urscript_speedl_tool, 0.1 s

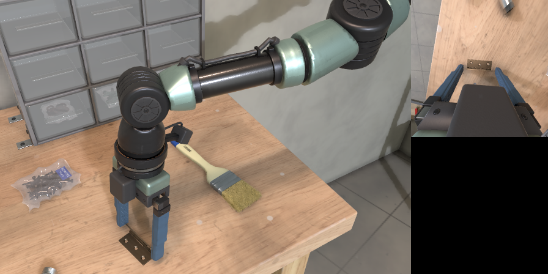R -98 520 386, -10 99 -10, -70 0 71, 77. Camera 1427, 1 64 77, 100 -1 0

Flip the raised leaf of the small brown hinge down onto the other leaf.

speedl(in_tool([-0.001, -0.001, -0.005, 0.00, 0.00, 0.00]), a=5)
rq_move(10)
